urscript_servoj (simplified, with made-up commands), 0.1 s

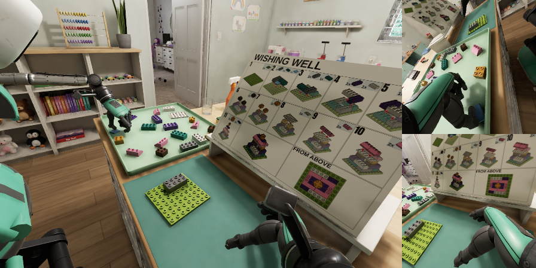R joints 91 108 -83 125 -51 32 -172, 462 -292 64, 0 70 -72, 100 0 0, 96, tips 15 -12 123, 21 106 124, 4 106 125, -13 107 122, -28 104 102. L joints 59 94 -47 109 122 -61 -60, 466 347 14, 0 0 -100, -39 92 0, 26, tips 16 -18 107, 16 -75 107, 6 -44 74, -10 -41 66, -21 -39 60. Torso joints 105. Camera 222 -382 393, 63 62 -48, 72 -70 4
right: servoj([1.5830, 1.8842, -1.4548, 2.1854, -0.8934, 0.5664, -3.0088])
right: rq_move(0)
right: set_thumb([0.015, -0.012, 0.123])
right: set_index([0.021, 0.106, 0.124])
right: set_middle([0.004, 0.106, 0.125])
right: set_ring([-0.013, 0.107, 0.122])
right: set_little([-0.028, 0.104, 0.102])
left: servoj([1.0275, 1.6363, -0.8172, 1.9091, 2.1331, -1.0648, -1.0527])
left: rq_move(185)
left: set_thumb([0.016, -0.018, 0.107])
left: set_index([0.016, -0.075, 0.107])
left: set_middle([0.006, -0.044, 0.074])
left: set_ring([-0.010, -0.041, 0.066])
left: set_little([-0.021, -0.039, 0.060])
set_torso([0.105])

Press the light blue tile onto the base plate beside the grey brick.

left: servoj([1.0249, 1.6356, -0.8199, 1.9085, 2.1323, -1.0595, -1.0562])
left: rq_move(184)
left: set_index([0.016, -0.075, 0.108])
left: set_ring([-0.010, -0.041, 0.065])
left: set_little([-0.022, -0.039, 0.059])
